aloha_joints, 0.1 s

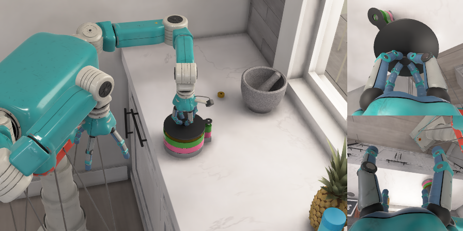R joints 104 69 -57 110 -57 110 162, 350 -231 360, 0 0 -100, 0 100 0, 126, tips 0 -73 123, 72 0 123, 0 72 123, -72 0 123. L joints 76 55 -65 108 -91 95 26, 435 211 123, 0 5 -100, 74 -67 -3, 17, tips 0 15 122, 15 0 123, 0 -15 122, -15 0 123. Torso joints 506. Base. Camera 839 -1039 1284, -25 71 -66, 94 35 2
[1.333, 0.961, -1.138, 1.888, -1.583, 1.662, 0.453, 0.14, 0.000, 0.015, 0.122, 0.015, 0.000, 0.123, 0.000, -0.015, 0.122, -0.015, 0.000, 0.123, 1.812, 1.210, -1.002, 1.913, -0.993, 1.918, 2.827, 1.00, 0.000, -0.073, 0.123, 0.072, 0.000, 0.123, 0.000, 0.072, 0.123, -0.072, 0.000, 0.123, 0.506, 0.000, 0.000, 0.000]

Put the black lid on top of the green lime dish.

[1.314, 0.959, -1.149, 1.891, -1.607, 1.645, 0.451, 0.02, 0.000, -0.008, 0.106, -0.020, -0.001, 0.095, 0.000, 0.019, 0.096, 0.019, -0.002, 0.097, 1.812, 1.209, -1.002, 1.913, -0.993, 1.918, 2.828, 1.00, 0.000, -0.073, 0.123, 0.072, 0.000, 0.123, 0.000, 0.072, 0.123, -0.072, 0.000, 0.123, 0.506, 0.000, 0.000, 0.000]
